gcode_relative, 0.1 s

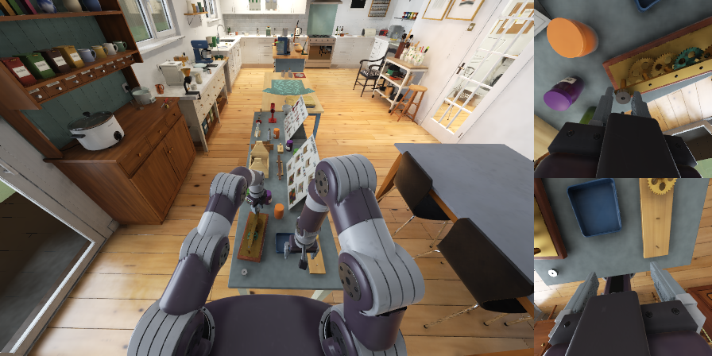R 325 -131 133, 0 0 -100, 0 -100 0, 94. L 576 50 102, 0 0 -100, -75 66 0, 34. Base. Camera 26 0 861, 72 0 -70, 0 -100 0

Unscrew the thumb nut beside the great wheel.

T2 G91 G1 X0.0 Y0.0 Z0.0 A0.0 B0.0 C0.0 S20.5
